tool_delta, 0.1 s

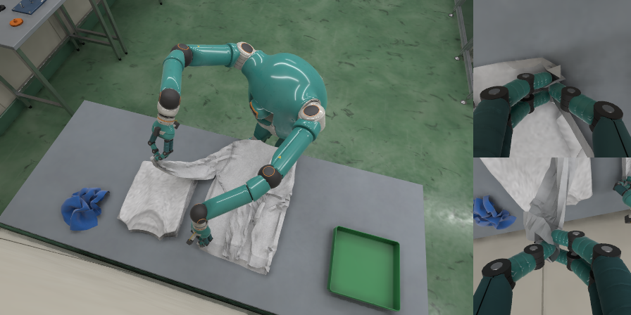R -294 895 486, -30 81 -50, 86 1 -50, 0, tips 0 -5 143, 12 6 146, -12 5 145. L -145 1198 231, -6 98 -21, -83 7 56, 0, tips 0 5 143, 12 -8 145, -12 -9 145. Base. Camera 1218, 1 88 47, 100 -1 0

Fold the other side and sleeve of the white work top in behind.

R502498504501500501500t500509495i500491496m500492496 L500500500t500492497i500509496m500508497 B500500500
